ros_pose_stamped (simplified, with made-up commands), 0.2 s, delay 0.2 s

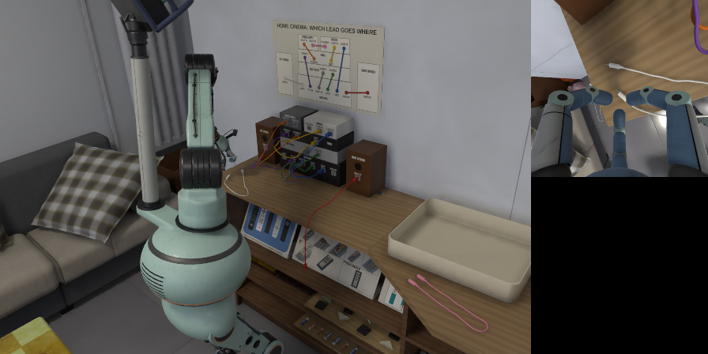R 427 433 100, 49 6 -87, -72 -53 -45, 22, tips 0 -19 133, 16 10 132, -17 9 133. Base. Camera -712 -991 923, 61 65 -45, 70 -71 -7
pose: {position: {x: 0.4270, y: 0.4331, z: 0.0996}, orientation: {x: -0.848, y: 0.463, z: -0.209, w: 0.150}}
gripper: {position: 0.0223}
thumb: {thumb_x: 0.0000, thumb_y: -0.0192, thumb_z: 0.1328}
index: {index_x: 0.0162, index_y: 0.0096, index_z: 0.1325}
middle: {middle_x: -0.0168, middle_y: 0.0095, middle_z: 0.1328}
base: {forward: 0.0000, left: 0.0000, turn_left: 0.000}

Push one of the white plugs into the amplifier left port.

pose: {position: {x: 0.4142, y: 0.4455, z: 0.0608}, orientation: {x: -0.832, y: 0.525, z: -0.106, w: 0.147}}
gripper: {position: 0.0222}
thumb: {thumb_x: 0.0000, thumb_y: -0.0188, thumb_z: 0.1323}
index: {index_x: 0.0167, index_y: 0.0096, index_z: 0.1325}
middle: {middle_x: -0.0169, middle_y: 0.0096, middle_z: 0.1328}
